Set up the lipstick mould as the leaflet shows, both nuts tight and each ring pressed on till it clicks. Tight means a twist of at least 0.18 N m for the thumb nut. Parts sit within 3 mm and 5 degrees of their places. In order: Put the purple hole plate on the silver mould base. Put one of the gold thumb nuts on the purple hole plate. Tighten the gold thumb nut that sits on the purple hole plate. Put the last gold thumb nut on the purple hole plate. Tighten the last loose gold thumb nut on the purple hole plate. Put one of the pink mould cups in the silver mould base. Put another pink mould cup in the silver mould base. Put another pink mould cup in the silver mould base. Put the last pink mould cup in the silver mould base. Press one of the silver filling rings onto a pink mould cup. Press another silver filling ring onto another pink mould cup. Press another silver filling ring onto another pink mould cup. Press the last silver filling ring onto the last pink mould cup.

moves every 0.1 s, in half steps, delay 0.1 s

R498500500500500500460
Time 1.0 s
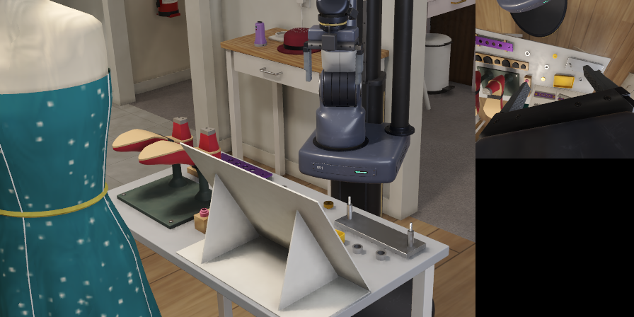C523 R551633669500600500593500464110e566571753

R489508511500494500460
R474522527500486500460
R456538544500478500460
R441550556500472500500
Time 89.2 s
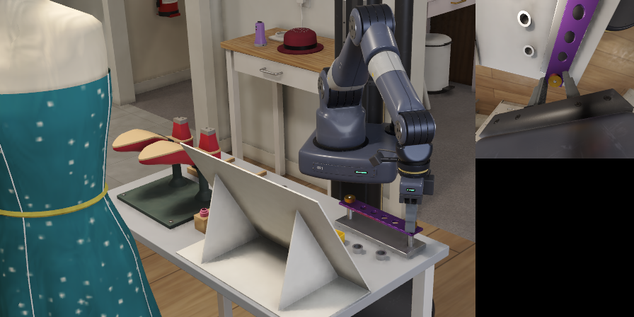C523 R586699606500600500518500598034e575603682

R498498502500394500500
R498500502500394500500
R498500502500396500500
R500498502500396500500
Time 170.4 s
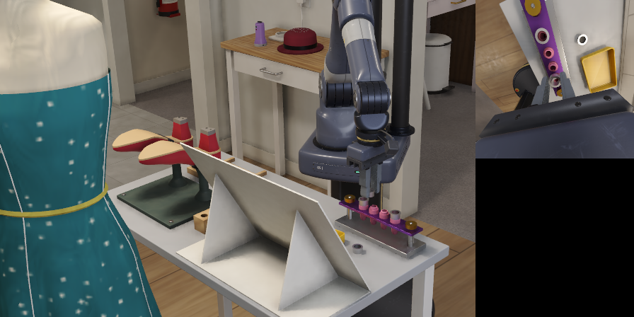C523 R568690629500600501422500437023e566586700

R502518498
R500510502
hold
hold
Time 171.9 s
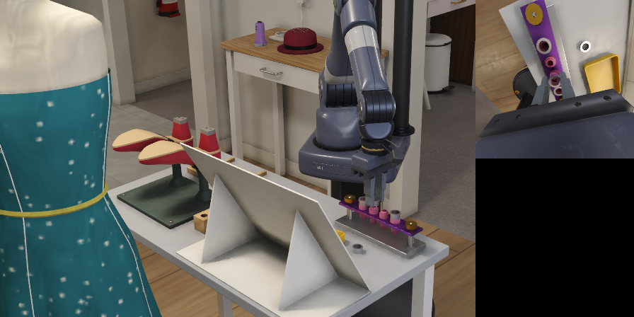C523 R569694627500600500422500437023e567588697

R498510502
R500510502
R500512502
R500510502
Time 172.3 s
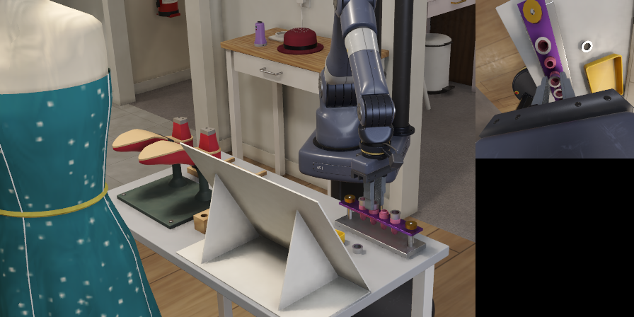C523 R569697627500600500422500437023e567589696

R500514502
hold
hold
R500502502
R500492500
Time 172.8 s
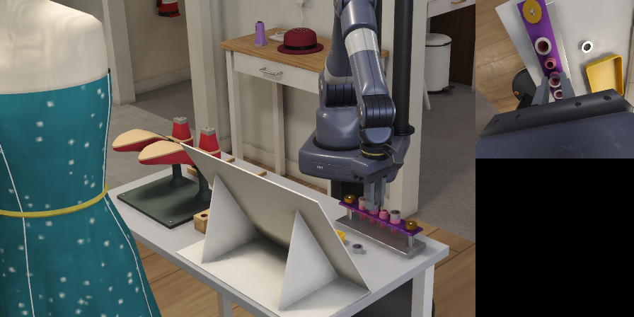C523 R569697627500600500422500437023e567589696

R500490500
R500492500
hold
hold
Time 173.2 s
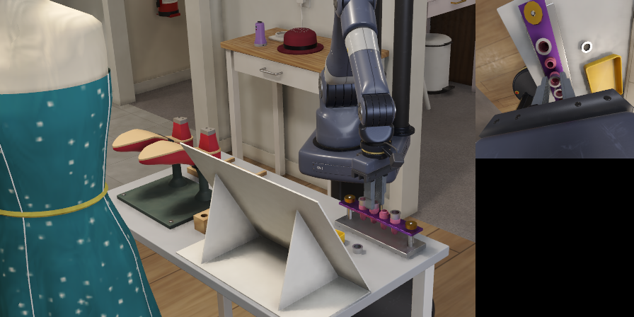C523 R569696627500600500422500437023e567589696

R500504502
R498508502
R498506502
hold
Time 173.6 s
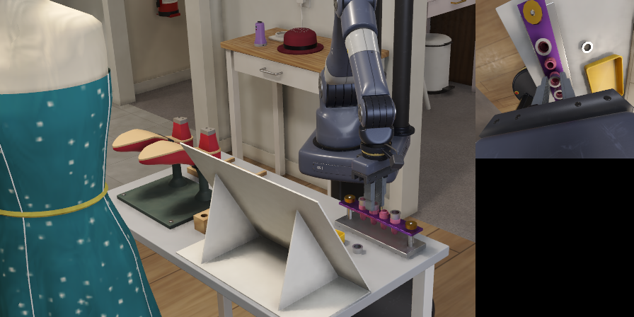C523 R569697627500600500422500437023e567589696

hold
R498502502500502500517
hold
R500500502500500500500
hold
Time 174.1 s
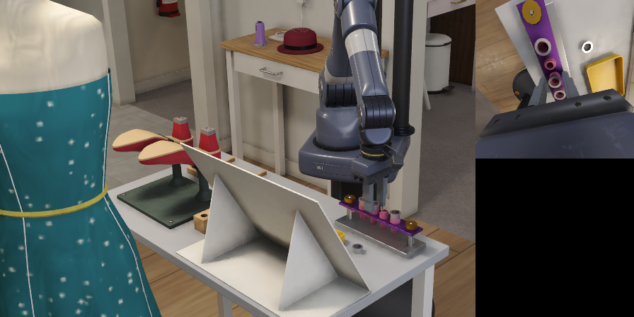C523 R569697627500600500422500438037e567589696

R496486500
R491466495
R479464474
R460480442
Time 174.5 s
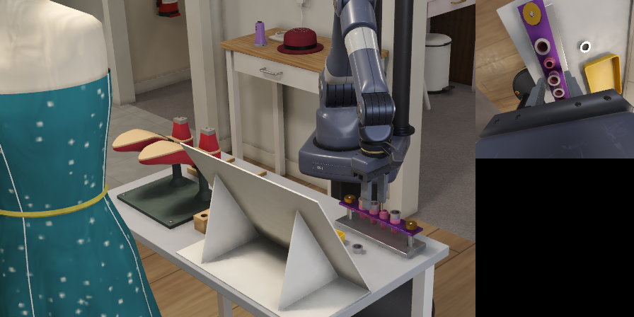C523 R568694626500600500422500437040e567588697

R451506426
R455526426
R469542449
R483556473
